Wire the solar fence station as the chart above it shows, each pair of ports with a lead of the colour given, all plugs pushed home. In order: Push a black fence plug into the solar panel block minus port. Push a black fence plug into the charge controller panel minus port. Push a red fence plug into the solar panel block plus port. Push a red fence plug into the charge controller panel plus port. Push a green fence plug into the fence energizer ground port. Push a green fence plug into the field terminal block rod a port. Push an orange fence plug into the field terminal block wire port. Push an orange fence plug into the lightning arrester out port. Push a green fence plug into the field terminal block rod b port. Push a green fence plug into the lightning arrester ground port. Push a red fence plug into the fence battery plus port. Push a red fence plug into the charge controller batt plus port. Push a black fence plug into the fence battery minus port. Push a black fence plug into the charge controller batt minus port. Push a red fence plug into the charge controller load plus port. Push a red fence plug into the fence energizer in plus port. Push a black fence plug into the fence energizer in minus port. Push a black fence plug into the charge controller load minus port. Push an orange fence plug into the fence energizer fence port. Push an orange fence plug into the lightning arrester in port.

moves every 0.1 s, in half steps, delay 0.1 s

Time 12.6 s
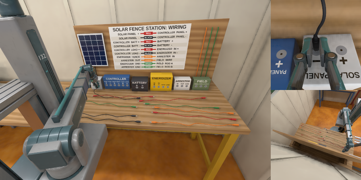C533 R403650508505593537401500512011e403598462

R502502523
R501502524
R499502523
R500502518
R499502507
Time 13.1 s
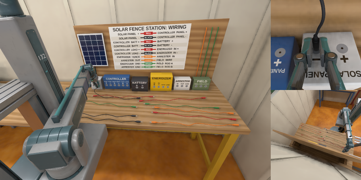C533 R403650510505593537401500512011e403598465

R498502496
R500500494
hold
R500500494
hold
